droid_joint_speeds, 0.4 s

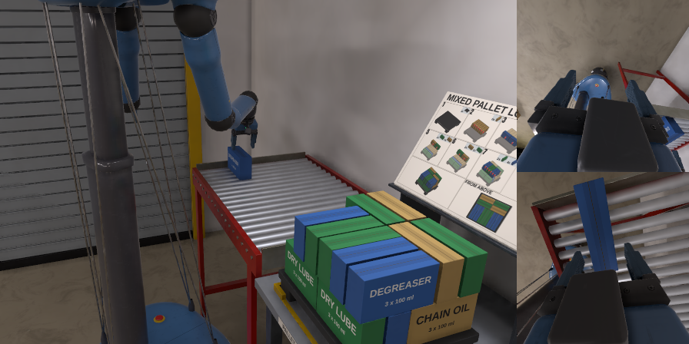R joints -32 23 73 11 -80 -35, 529 118 140, 13 31 -94, 92 -40 0, 76. L joints 69 21 89 0 -109 1, 252 658 192, 0 0 -100, 94 -34 0, 94. Torso joints 827. Base. Camera -655 -1288 687, 63 70 -34, 74 -67 1

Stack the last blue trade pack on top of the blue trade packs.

[-0.12, 0.26, -0.55, -0.01, 0.28, 0.03, 0.19, 0.00, 0.00, 0.00, 0.00, 0.00, 0.00, 0.00, 0.000, 0.000, 0.000, 0.000]
